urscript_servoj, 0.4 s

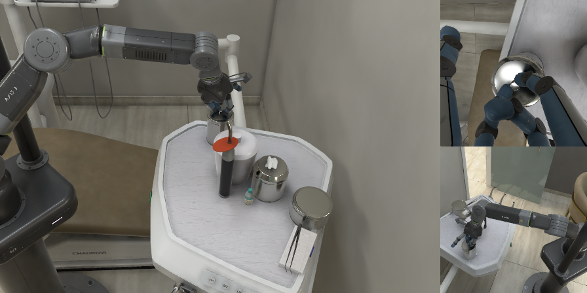R joints 87 -48 125 65 -126 -71 -51, 280 617 126, -1 35 -94, 4 -94 -35, 53, tips 0 -89 146, 12 1 149, 0 -20 94, -12 0 149. Camera 887 -150 909, -44 57 -69, 75 66 5
servoj([1.5209, -0.8360, 2.1732, 1.1289, -2.2030, -1.2422, -0.8971])
rq_move(165)
set_thumb([0.000, -0.089, 0.146])
set_index([0.012, 0.001, 0.149])
set_middle([0.000, -0.020, 0.094])
set_ring([-0.012, 0.000, 0.149])

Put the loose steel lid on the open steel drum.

servoj([1.5186, -0.8360, 2.1737, 1.1355, -2.2015, -1.2372, -0.9004])
set_thumb([0.000, -0.089, 0.147])
set_index([0.019, 0.001, 0.149])
set_middle([0.000, -0.021, 0.095])
set_ring([-0.019, 0.000, 0.149])
